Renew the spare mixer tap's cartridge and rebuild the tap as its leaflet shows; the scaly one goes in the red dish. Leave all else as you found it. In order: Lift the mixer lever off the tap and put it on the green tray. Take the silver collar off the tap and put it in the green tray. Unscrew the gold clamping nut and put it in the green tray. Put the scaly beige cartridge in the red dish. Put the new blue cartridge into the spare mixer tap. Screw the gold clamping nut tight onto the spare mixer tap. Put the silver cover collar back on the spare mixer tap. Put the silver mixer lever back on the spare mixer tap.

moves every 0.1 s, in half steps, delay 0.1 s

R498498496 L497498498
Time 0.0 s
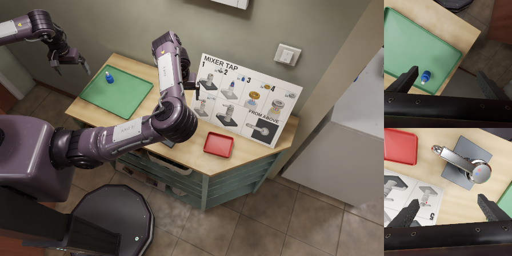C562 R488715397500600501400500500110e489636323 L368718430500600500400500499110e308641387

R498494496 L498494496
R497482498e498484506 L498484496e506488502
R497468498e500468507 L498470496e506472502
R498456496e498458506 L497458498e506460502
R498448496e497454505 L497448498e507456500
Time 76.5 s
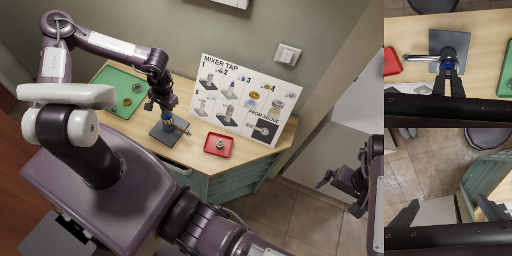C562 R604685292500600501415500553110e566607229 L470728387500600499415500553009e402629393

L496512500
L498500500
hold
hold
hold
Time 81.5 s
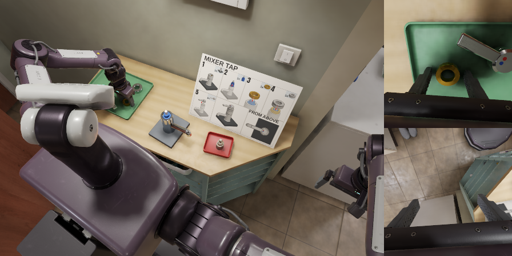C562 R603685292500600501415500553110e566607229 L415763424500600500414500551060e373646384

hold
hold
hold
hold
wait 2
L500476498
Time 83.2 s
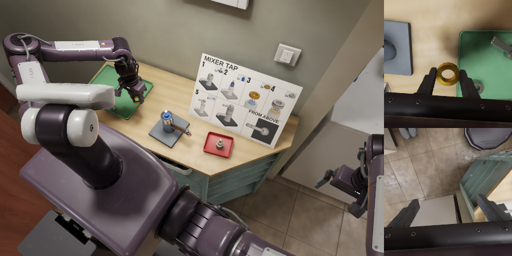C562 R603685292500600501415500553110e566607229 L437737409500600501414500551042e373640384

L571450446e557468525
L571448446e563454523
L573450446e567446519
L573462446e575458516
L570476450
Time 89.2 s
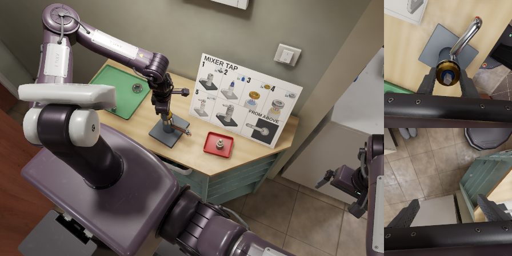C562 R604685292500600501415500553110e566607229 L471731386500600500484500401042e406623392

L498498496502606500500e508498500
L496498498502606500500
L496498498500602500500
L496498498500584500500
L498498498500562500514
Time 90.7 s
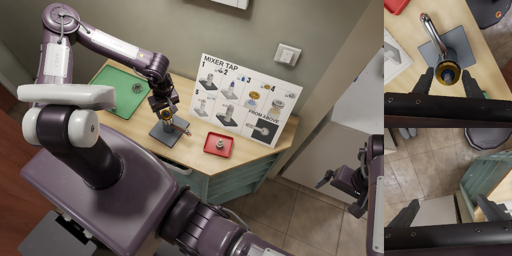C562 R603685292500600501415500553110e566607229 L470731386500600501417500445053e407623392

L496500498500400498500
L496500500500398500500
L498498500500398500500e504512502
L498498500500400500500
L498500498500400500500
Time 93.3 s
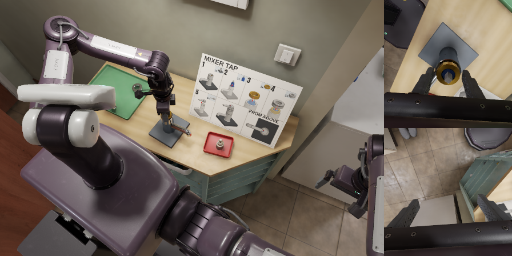C562 R603685292500600501415500553110e566607229 L470731387500600499494501600053e402634393

hold
hold
hold
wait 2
L498500498500516498500
L498500498500536498500
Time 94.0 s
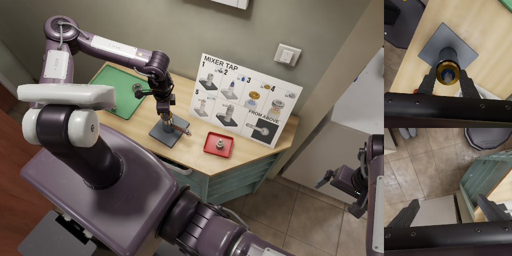C562 R603685292500600501415500553110e566607229 L470731387500600499494501600042e402634393

L498500498500564500500e510486499
L496500498500588500500
L496500498500598500500
L496500498500602500500
L498498498500602500500e514480497
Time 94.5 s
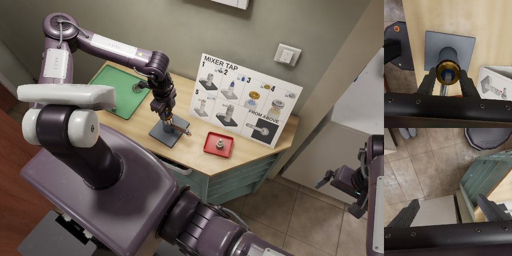C562 R604685292500600501415500553110e566607229 L471731387500600499557501582042e403631393

L498498498500602500500
L498498498500600500500
L498498498500600500500e514480497
L498498498500602500500
L498498498500602500500
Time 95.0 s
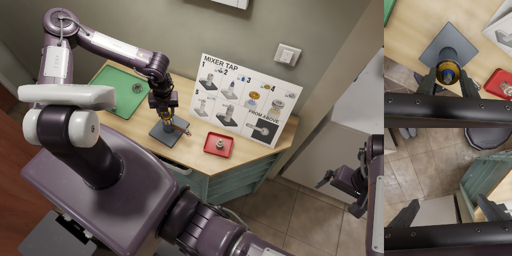C562 R603685292500600501415500553110e566607229 L471731387499600500600501499042e405626392

L498498498500602500500
L498498498500602500500
L498498498500600500500e506498500
L498498498500600500500
L498498498500602500500e500506502
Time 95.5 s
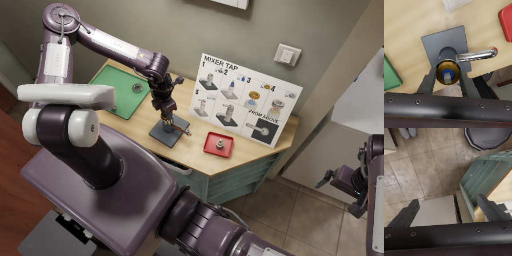C562 R603685292500600501415500553110e566607229 L471731386499600500555501416042e407623392

L498498498500600500500
L498498498500600500500
L498498498500602500500e498506502
L498498498500602500500
L498498498498600498500e500502500
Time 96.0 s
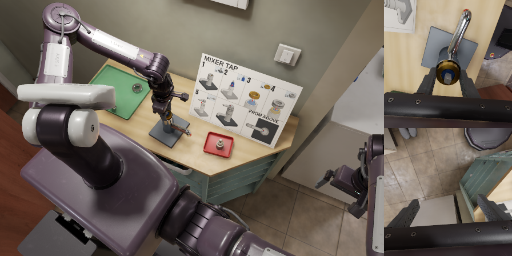C562 R604685292500600501415500553110e566607229 L470731386500600501461501408042e407623392

L498498498498600500500e498506502
L498498498500598500500
L498498498500582500500
L498498498500560500514
L498498498500534500511
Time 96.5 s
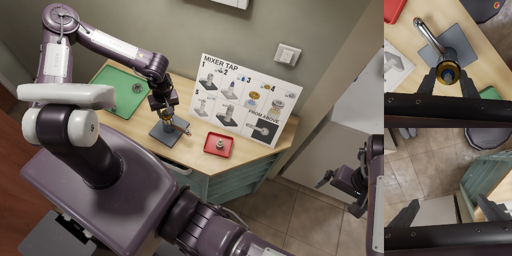C562 R603685292500600501415500553110e566607229 L470731386500600500403501474042e407623392

hold
hold
hold
hold
L496500500500498500500
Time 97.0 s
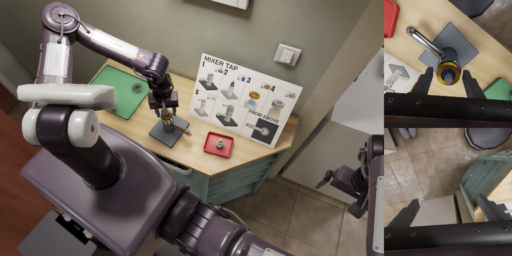C562 R604685292500600501415500553110e566607229 L470731386500600500401500489053e407622392

L496500500500484500500
L496500500500466500500
L496500500500436500500
L496500500500410500500
L498500500500402500500e498514504
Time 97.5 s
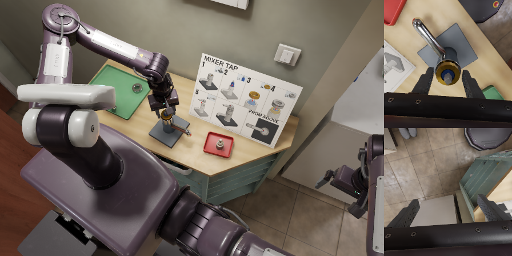C562 R604685292500600501415500553110e566607229 L470731386500600500408500461053e406624392

L498500498500400500500
L496498498502400500500
L496498498502398500500
L496500498500398500500
L498500500500400498500e496516502
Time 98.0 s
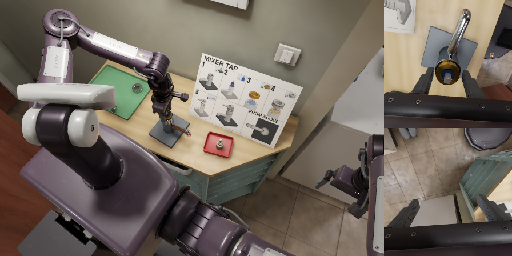C562 R604685292500600501415500553110e566607229 L470731386499600501480501402053e404629393

L498500500500400498500
L498498498500400500500
L496498498500400500500e504512500
L498498500500398500500
L496500498500398500500
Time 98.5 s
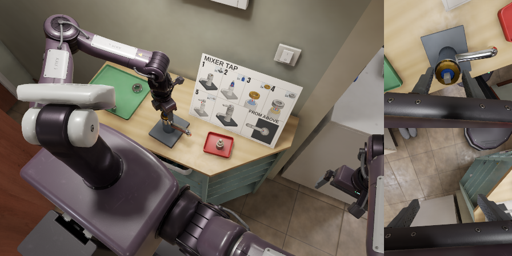C562 R603686292500600501415500553110e566607229 L471731386500600500569500428053e403633393

L496500500500400500500e500510502
L496500500500400500500e510490499
L498498498500398500500
L498498498500398500500
L498498500500400500500e506496500
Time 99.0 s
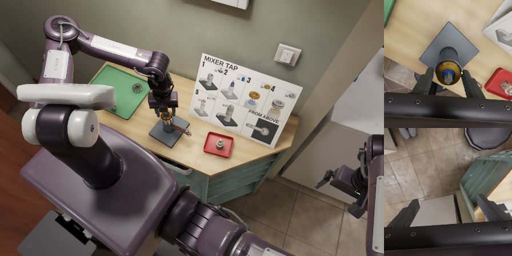C562 R603686292500600501415500553110e566607229 L471731387499600499598501518053e402634393

L498500500500400500500e510486499
L498498498500400500500
L496500498500398500500e502510500
L496500500500402500500e504496500
L498498500500418500500
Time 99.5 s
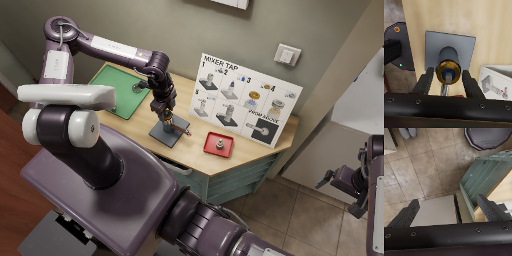C562 R604686292500600501415500553110e566607229 L471731387500600499540501591053e402635393

L498498498500440500500
L496500498500468500500
L498498500500490500500
hold
L498500498500500500478
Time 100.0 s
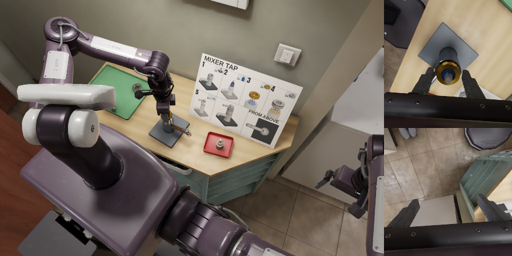C562 R603685292500600501415500553110e566607229 L470731387500600499494501600053e402635394

L496500498
hold
hold
hold
hold
hold
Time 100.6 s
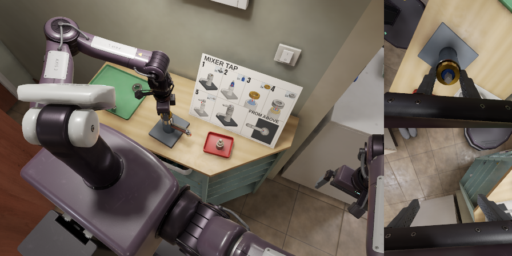C562 R604685292500600501415500553110e566607229 L470731387500600500494500600043e402635394

hold
L498500498500516500500
L498500498500536500500e508488500
L498500498500564500500
L498500498500590500500
L496500498500600500500
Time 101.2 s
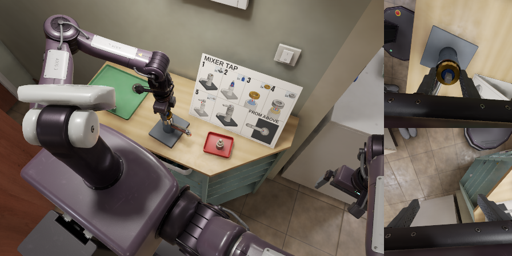C562 R603685292500600501415500553110e566607229 L470731387500600500531500595043e403633393

L496500498500600500500e506484500
L496500498500600500500
L496500498500602500500e512482497
L496500498498602500500
L496500498500600500500
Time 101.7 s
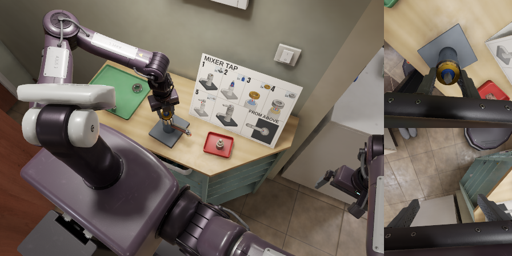C562 R603686292500600501415500553110e566607229 L471731387500600500596500527043e404629393

L496500498500600500500e514482497
L498500498500602500500
L498498498500602500500
L498498498500600500500
L496498498500600500500e504500500
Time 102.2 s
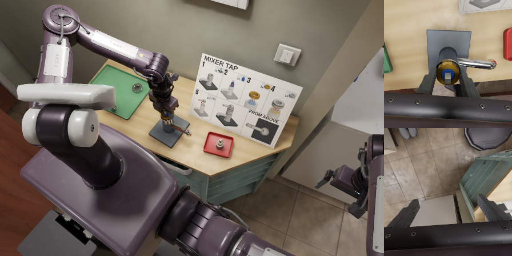C562 R604685292500600501415500553110e566607229 L471731386500600500577500436043e406624392

L496498498500602500500
L496498498500602500500e506500500
L498498498500600500500e502506502
L498498498500600500500
L498498498500602500500e506498500
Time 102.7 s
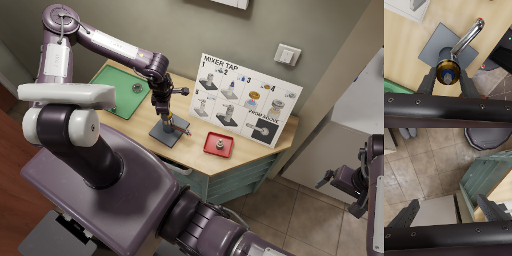C562 R604685292500600501415500553110e566607229 L470731386500600500490500401043e406624392

L498498498500602500500
L498498498500600500500e506496500
L498498498500600500500e500506502
L498498498500598500500
L498498498500582500500
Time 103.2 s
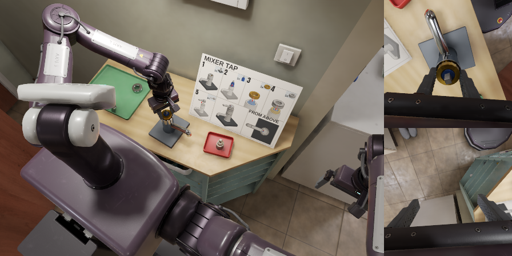C562 R603685292500600501415500553110e566607229 L470731386500600501412500452043e407623392

L498498498500560500515
L498498498500534500510
hold
hold
L496498500500496500500
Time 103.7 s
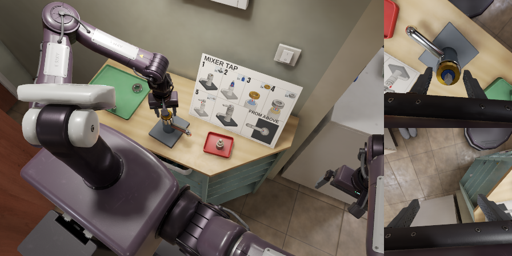C562 R604685292500600501415500553110e566607229 L470731386500600500401500489058e407622391

L496500500500484500500
L496500500500466500500
L496500500500436500500
L498500500500410500500
L498500500500402500500
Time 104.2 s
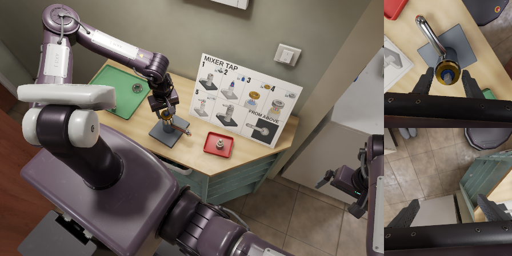C562 R603685292500600501415500553110e566607229 L470731386500600500417500445053e406625392

L496498500500400500500
L496498498502398500500
L498500498502398500500
L498500498500400498500e498514502
L496500500500400498500
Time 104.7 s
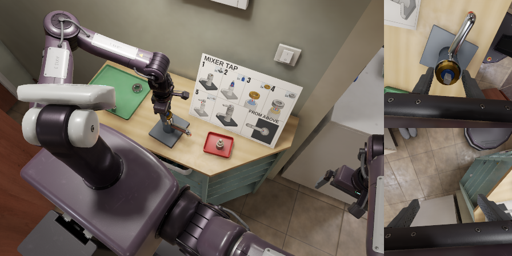C562 R604685292500600501415500553110e566607229 L471731386499600501489501401053e404630393

L496500498500400500500
L498500498500400500500
L498498500500398500500e498514502
L498498500500398500500
L496498500500400500500
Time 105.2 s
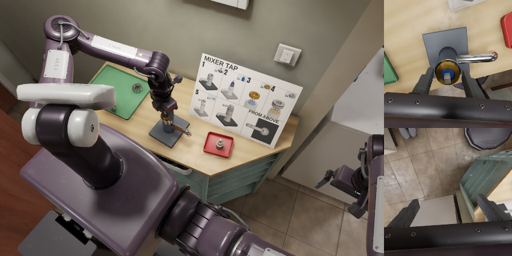C562 R604685292500600501415500553110e566607229 L471731386499600500582500443053e402635394

L496500498500400500500e504498500
L498500498500398500500e508488500
L498498498500398500500
L496498500500400500500
L496500500500400500500e506496500
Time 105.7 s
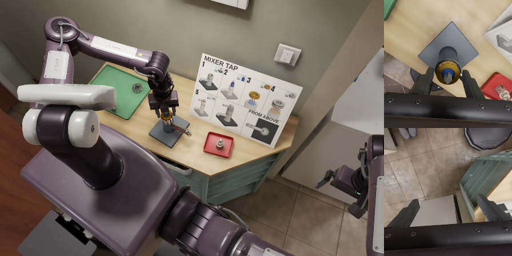C562 R604685292500600501415500553110e566607229 L471731387500600499593500536053e402636394

L496500500500398500500
L498498498500398500500e506502500
L498500498500400500500
L500498498500404500500e508494500
L496500500500418500500
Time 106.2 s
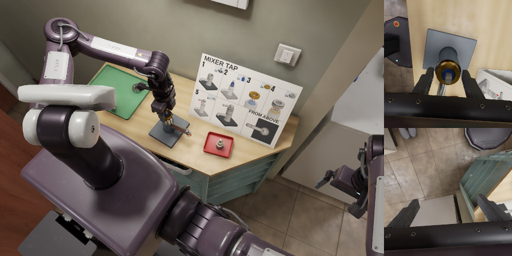C562 R604685292500600501415500553110e566607229 L471731387500600499532501595053e402636394

L498498500500440500500
L496500498500466500500
hold
hold
L498498500500500500478
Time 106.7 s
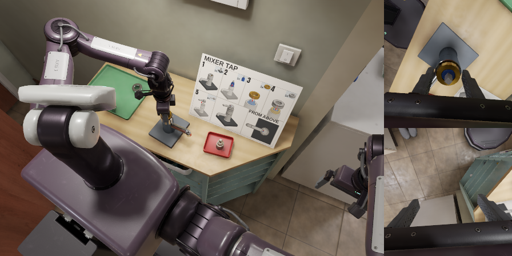C562 R603685292500600501415500553110e566607229 L470731387500600500494500600053e402636394

hold
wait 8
L496500498
hold
hold
L496500498500516500500e502492502
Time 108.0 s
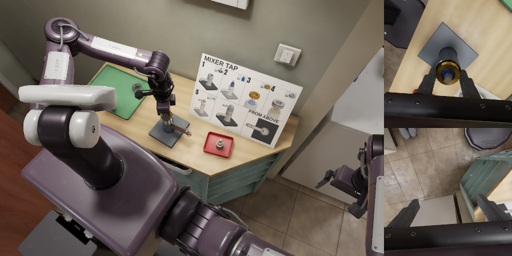C562 R604685292500600501415500553110e566607229 L470731387500600500494500600043e402636394

L496500498500536500500
L496500498500562500500
L496500498500586500500
L496500498500596500500e510482497
L496500498500596500500
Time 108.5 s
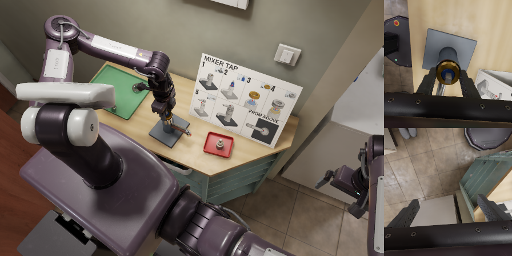C562 R604686292500600501415500553110e566607229 L471731387500600500555500583043e403632393

L496500498500596500500
L496500498500598500500
L496500498500598500500e514478497
L496500498500596500500
L496500500500596500500
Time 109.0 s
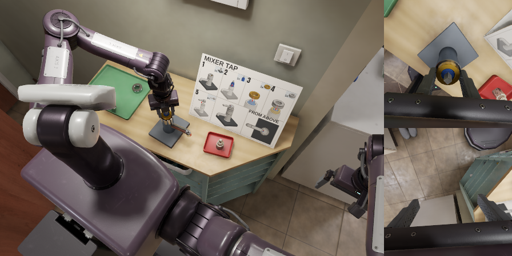C562 R604685292500600501415500553110e566607229 L471731387500600500599500514043e404628393

L496500500500596500500
L496500500500596500500
L496500500500598500500e512482497
L496500500500598500500
L496500498500596500500e506498500
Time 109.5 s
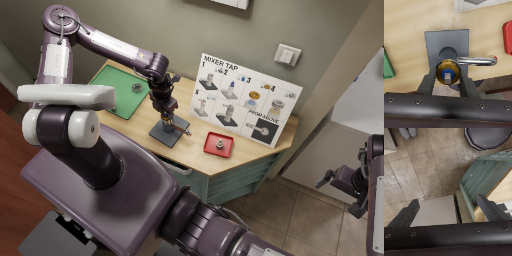C562 R604685292500600501415500553110e566607229 L471731386500600500570500429043e406624392

L496500498500596500500
L496500498500596500500e502506502
L496500498500596500500
L496500498500594500500
L496500498500578500500
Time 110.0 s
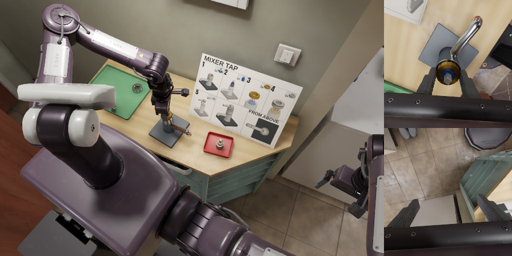C562 R604685292500600501415500553110e566607229 L470731386500600500485500401043e406624392

L496498498500560500500e500508502
L496498498500544500500e496518504
L496498498500532500500
L496498498500528500500
L496498498500526500500
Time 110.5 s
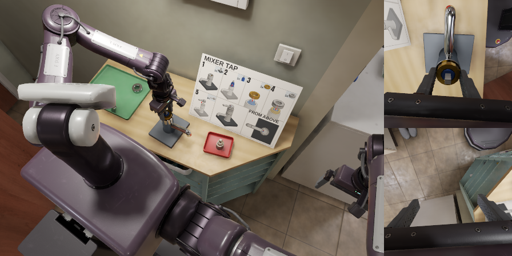C562 R604685292500600501415500553110e566607229 L470731386500600500441500419043e406624392

L496498498500526500500
L496498498500528500500
L496498498500528500500
L496498498500528500500
L496498498500528500500
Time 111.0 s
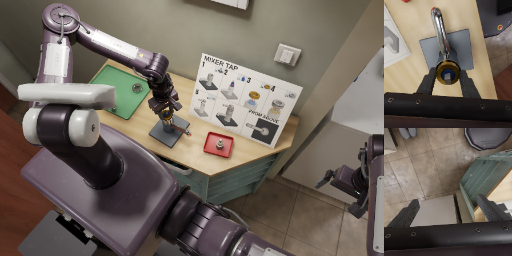C562 R604685292500600501415500553110e566607229 L470731386500600500423500437043e406623392

L496498498500526500500
L496498498500520500500
L496498498500496500500
hold
hold
